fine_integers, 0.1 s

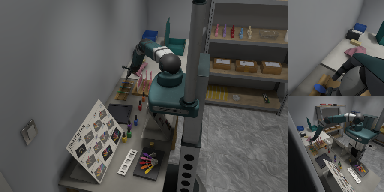R 501 -570 74, 45 5 -89, 5 -100 -4, 11, tips 15 29 124, 16 65 125, 6 43 74. Base. Camera -74 1110 1193, 20 -77 -60, -97 -23 -3
50075,-56974,7408,-30098,-617,-7227,1058,1482,2853,12416,1551,6484,12512,597,4337,7420,0,0,0

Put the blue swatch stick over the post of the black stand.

49966,-56883,5249,-30079,-633,-7244,1085,1486,2842,12418,1532,6535,12519,632,4342,7395,-3,0,1
